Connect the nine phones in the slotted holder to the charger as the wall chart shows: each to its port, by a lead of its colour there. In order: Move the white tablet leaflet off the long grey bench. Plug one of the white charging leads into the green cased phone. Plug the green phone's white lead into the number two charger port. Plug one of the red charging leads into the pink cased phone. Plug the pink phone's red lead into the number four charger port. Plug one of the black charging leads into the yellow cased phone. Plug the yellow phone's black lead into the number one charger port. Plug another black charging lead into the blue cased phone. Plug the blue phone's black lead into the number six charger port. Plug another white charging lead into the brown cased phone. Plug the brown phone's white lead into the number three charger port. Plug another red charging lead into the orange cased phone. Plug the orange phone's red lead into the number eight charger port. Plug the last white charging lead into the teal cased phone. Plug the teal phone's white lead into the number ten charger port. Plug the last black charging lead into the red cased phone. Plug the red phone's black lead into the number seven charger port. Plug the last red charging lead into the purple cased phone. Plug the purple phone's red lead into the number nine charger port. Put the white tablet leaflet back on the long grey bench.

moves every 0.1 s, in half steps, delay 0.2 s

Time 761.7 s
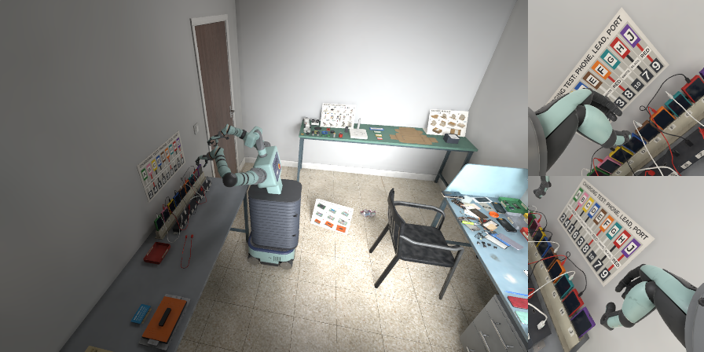C533 R391746755465593488408464484011t514523591i514556592m506537562e456750825 L382746670467594506592534482028t512481604i518440606m503440605e446728595

R553492604507534495500t500501500i500499500m500499500
R548492594505532497500t500500499i500499500
R538492574505526497500t500503499i500498499m500500499
R527494550504518498500t500501500i499501500m500500501
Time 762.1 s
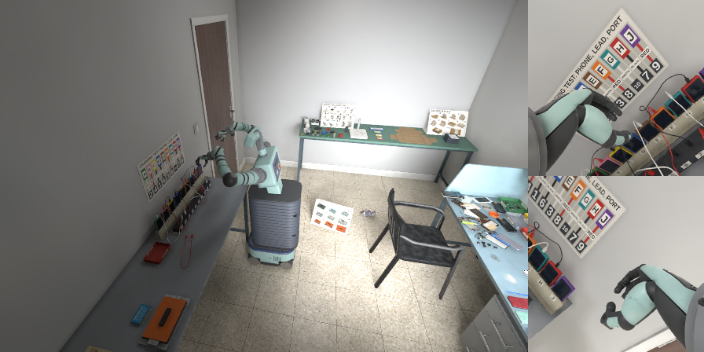C533 R403745778465594501407465508009t514523590i515553591m506537562e476744835 L382746670467594506592534482028t512481604i518440606m503440605e446728595

R514496524503510500500t500501500i500499500m499500500
Rt501501501i500502501m500500501
R502496501
hold
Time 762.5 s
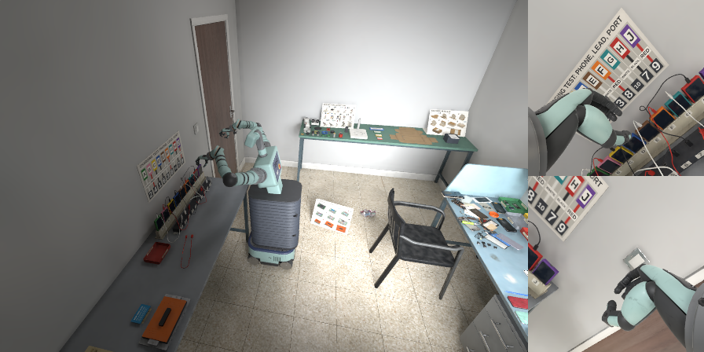C533 R407745787466594506408465518007t514524590i515552591m505536562e483742837 L382746670467594506592534482028t512481604i518440606m503440605e445728595

hold
hold
hold
R501498498
hold
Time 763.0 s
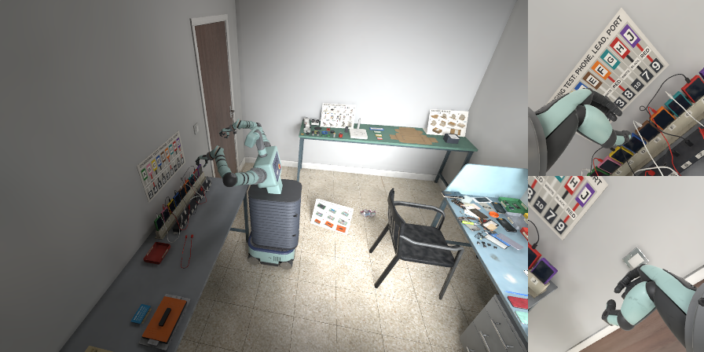C533 R407745788466594507408465518008t515525591i515554591m506536562e483742837 L382746670467594506592534482028t512481604i518440606m503440605e445728595

hold
hold
B500502500
B499507500
B499514500
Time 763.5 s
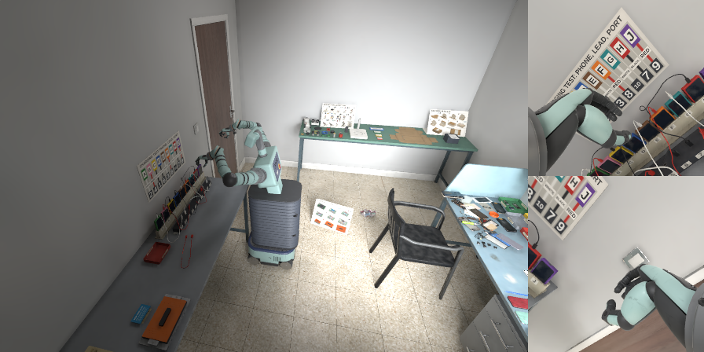C533 R407745787466594506408465518008t515525591i515554591m506536562e482742837 L382746670467594506592534482028t512481604i518440606m503440605e445728595

B498521499
B497528499
B496535499
B496542499
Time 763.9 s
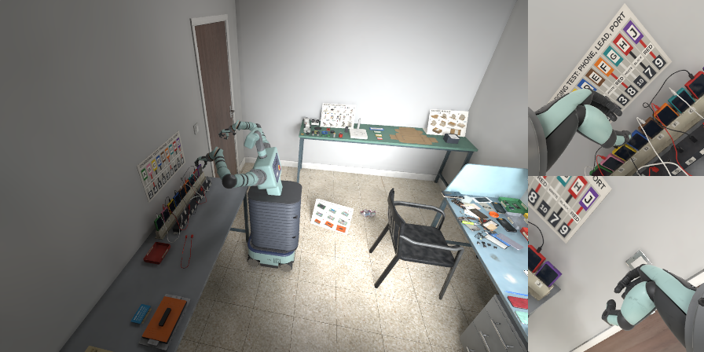C533 R407745779466594506408466518008t515525591i515554591m506536562e482742828 L381746662467594506592534482028t512481604i518440606m503440605e445728586

L502498497 B496548499
B495553498
B494557498
B494561498
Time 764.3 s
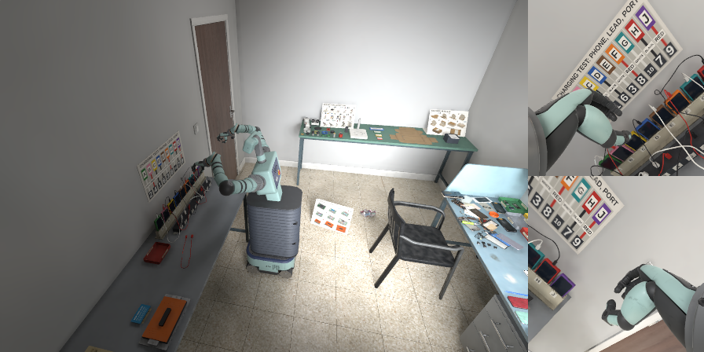C533 R405745759466594507408466518008t515525591i515554591m506536562e480742807 L378746642467594506592534481028t512481604i518440606m503440605e442728565

B494564498
B493567498
B493569498
B493570498
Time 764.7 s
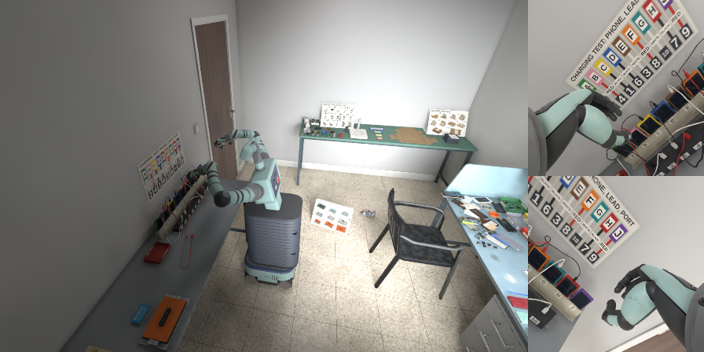C533 R403745731466594507408465519008t515525591i515554591m506536562e479742779 L376746614467594507592534481028t512481604i518440606m503440605e438728538

B493570498
B493570498
B493569498
B494566498
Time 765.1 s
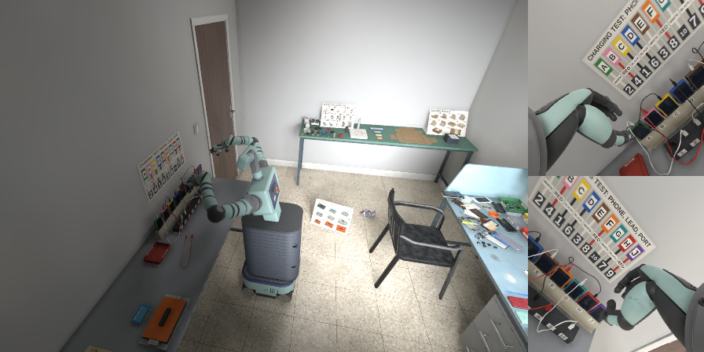C533 R400745700466594507408465520008t515525591i515554592m506536562e476742748 L372746583467594507592534480028t512481604i518440606m503440605e434728507

B494563498
B494559499
B495555499
B495550498
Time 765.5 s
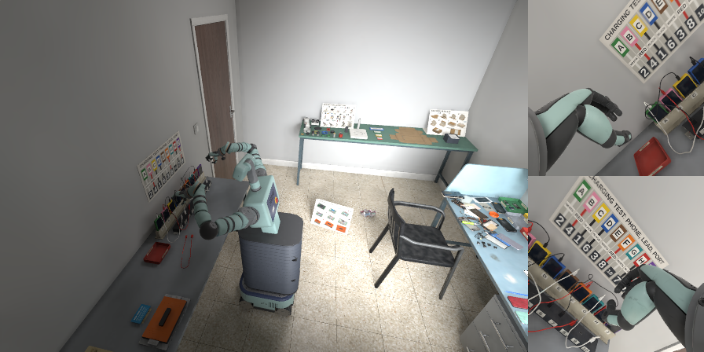C533 R397745672466594508408466520008t515525591i515554591m506536562e474742720 L369746555467594507592534480028t512481604i518440606m503440605e431728479

B495545498
B496539499
B497532499
B498525499
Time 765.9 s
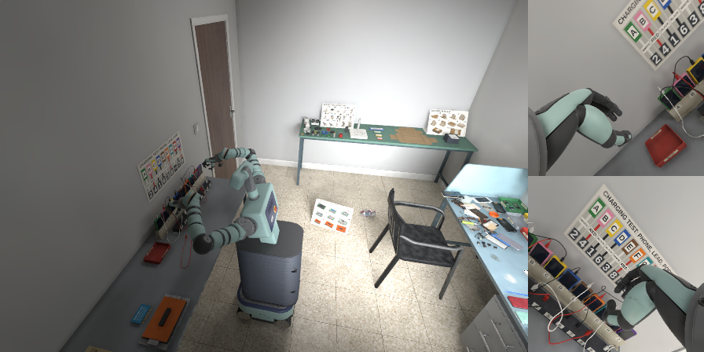C533 R395745652466594508408465520008t515525591i515554591m506536562e472742700 L366746536467594507592534479028t512481604i518440606m503440605e428728459

B498518500
B499511500
hold
hold
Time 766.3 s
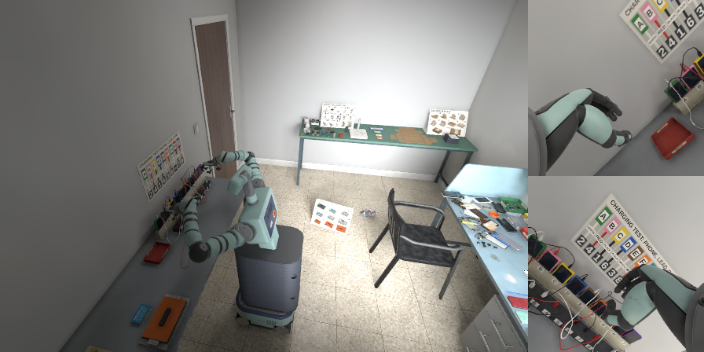C533 R394745644466594508408465521008t515525591i515554591m506536562e471742692 L365746527467594507592534479028t512481604i518440606m503440605e426728451

R502500501
R499506482498500499500
R498514458500498497500
R494524431498498496500
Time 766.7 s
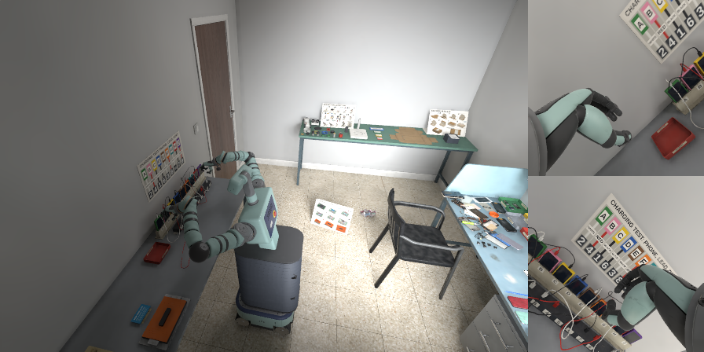C533 R394746644467594507408466521008t515525591i515554592m506536562e471742691 L365746528467594507592534479028t512481604i518440606m503440605e426728451

R488536409495498493500
R487542398493498492500
R487546390493496492500
R490548387493496492500
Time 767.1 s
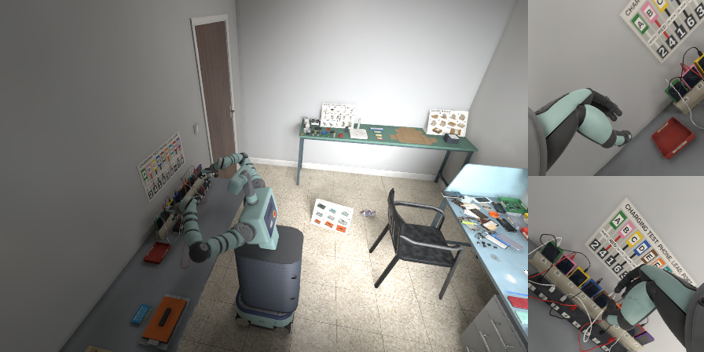C533 R391754624471596504407471521007t515525591i515554592m506536562e453741684 L365746528467594507592534479028t512481604i518440606m503440605e426728451

R490546387493496492500e412504425
R487546388493496492500
R486546389493496492500
R487548390493496492500
